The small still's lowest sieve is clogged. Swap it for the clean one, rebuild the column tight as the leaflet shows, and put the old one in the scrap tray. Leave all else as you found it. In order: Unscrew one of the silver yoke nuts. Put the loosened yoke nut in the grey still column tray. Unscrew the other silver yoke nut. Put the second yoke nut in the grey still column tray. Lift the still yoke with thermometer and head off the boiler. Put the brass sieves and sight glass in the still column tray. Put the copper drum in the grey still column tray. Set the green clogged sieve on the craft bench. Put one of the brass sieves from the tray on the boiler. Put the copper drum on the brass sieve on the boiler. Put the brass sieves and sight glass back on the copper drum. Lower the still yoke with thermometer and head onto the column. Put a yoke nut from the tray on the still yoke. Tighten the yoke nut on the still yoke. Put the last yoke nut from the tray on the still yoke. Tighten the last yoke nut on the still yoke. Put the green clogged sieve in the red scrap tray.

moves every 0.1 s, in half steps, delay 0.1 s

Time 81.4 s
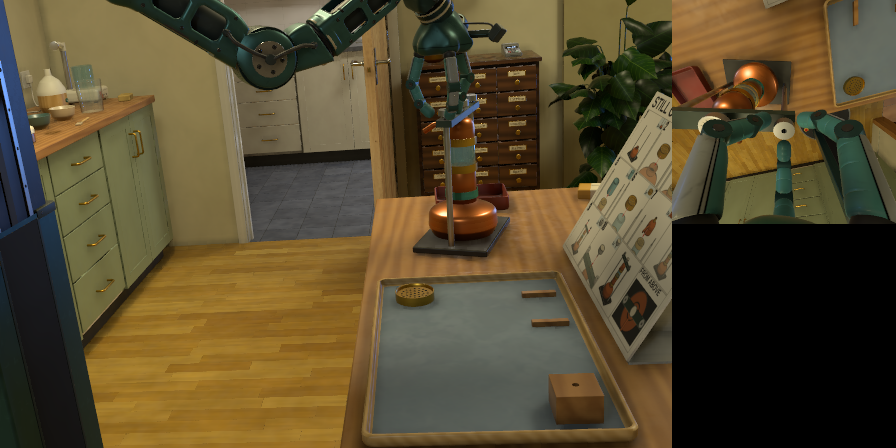C518 R542555575501600501418501443036t500474653i523513652m477513653e470525545

hold
hold
Rt500503500i498499500m503498500
Rt500506500i496498500m505497500
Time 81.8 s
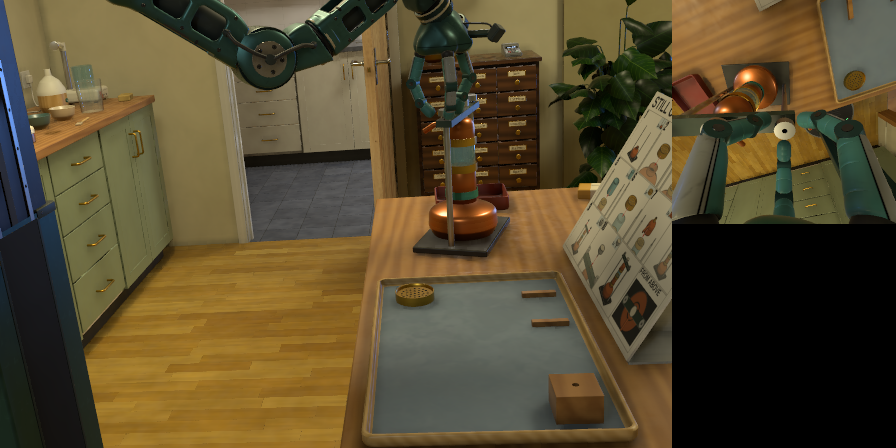C518 R542555575500600500417500444036t500474653i523513652m477513653e470525546

hold
Rt500506500i496498500m505497500
Rt500505500i496498500m505497500
Rt500501500i496498500m505497500
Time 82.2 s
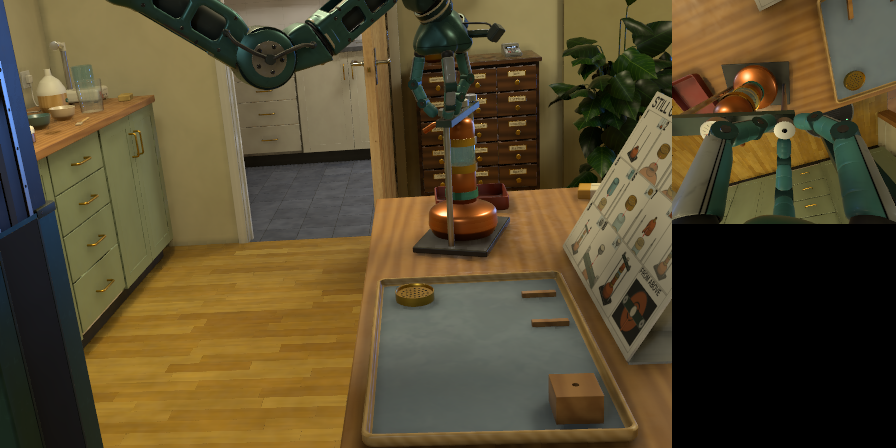C518 R542555575500600500417500444024t500481653i519511652m483510653e470525546

Ri501500500m505497500
Rt500506497i494497497m506496496
Rt500512495i488493494m511493493
hold
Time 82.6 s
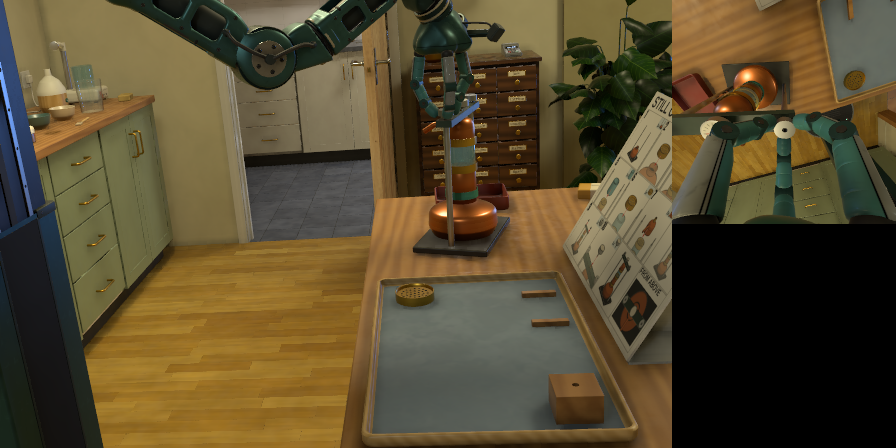C518 R542555575500600500417500444021t500481653i518510652m485509652e470525546

R501500498500498500500
R499500497502486501500
R499500497500470500500m511493494
R498498499500450500500t500511495i489493494
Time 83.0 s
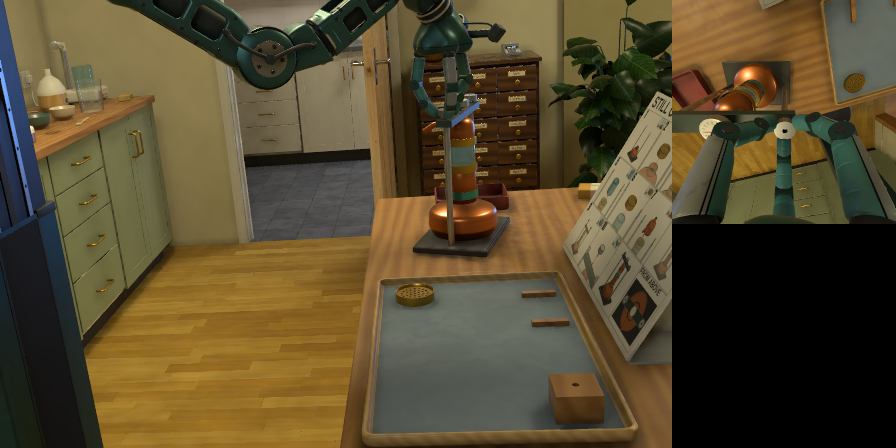C518 R542555575501600500426500433020t500482653i517510652m485509652e471525545

R498498499500436500500t500512494i487492493m513492492
R498498499502428501500t500513494i485491492m515491492
R498498499502428501500t500514493m515491491
R500496500500428500500t500514494i485490492
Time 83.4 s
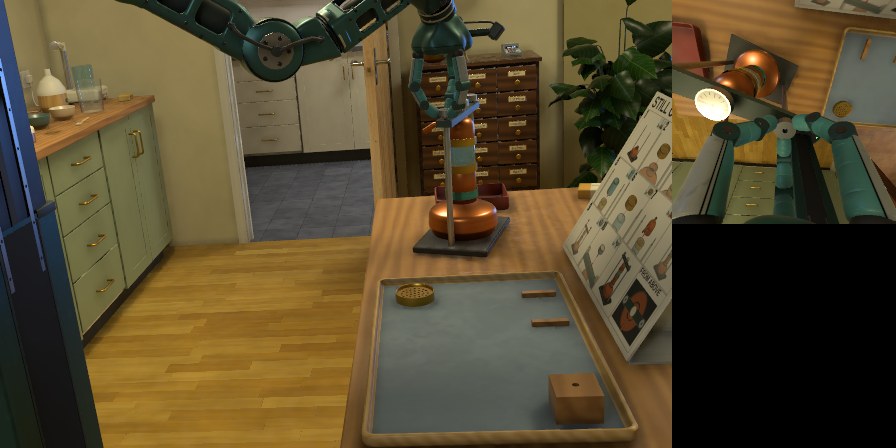C518 R542555575500600500462500408020t500482652i517510652m485508652e475520542

R501496498500428500500i485490492
R501496498500426500500i485490492
R502496501500426500500
R502496501500428500500
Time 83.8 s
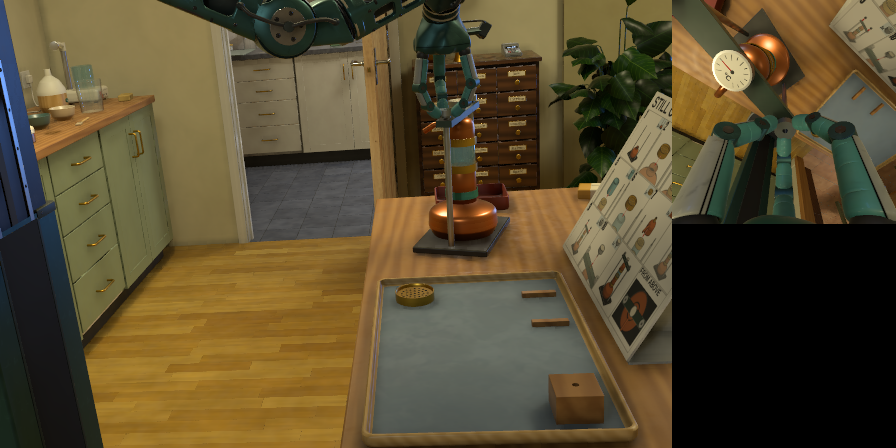C518 R542555575500600500520500402020t500483652i517510652m485509652e481511542

R502496501500430500500
R502496501500442500500
R502496501500458500500
R502496501500478500500
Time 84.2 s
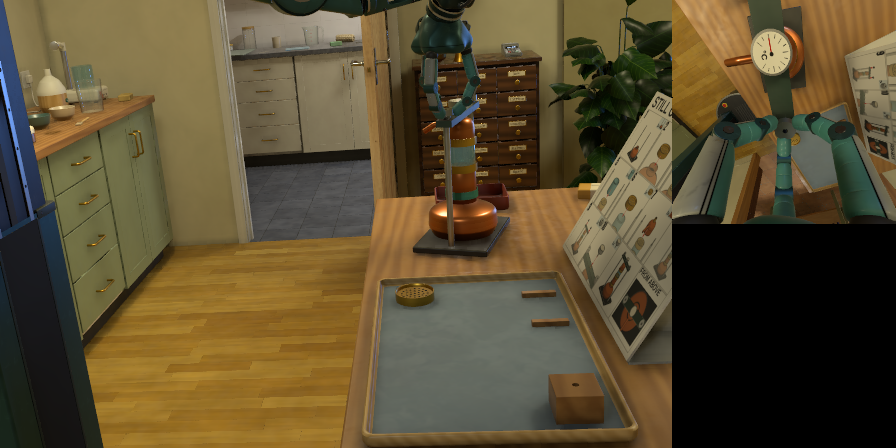C518 R541555574500600500554500416020t500483653i517510652m485509652e487496544

hold
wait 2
R501498503t500507497i492495496m508495496
R501500503t500500499i499500500m501500500
Rt500499500i501500500m499500500
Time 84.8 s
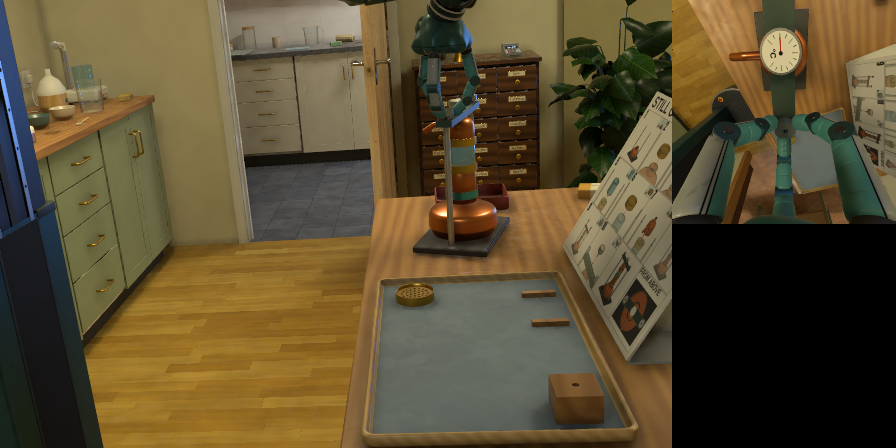C518 R542555574500600500555500417022t500481653i518510652m484509653e487494544

R500500500500502500500t500498500i501501500m499501500
R500500500500516500500t500498500i502501500m499501499
R500502500500536500500t500497500i502501500m499501499
R500502500500560500500t500494500i505503500m495503499
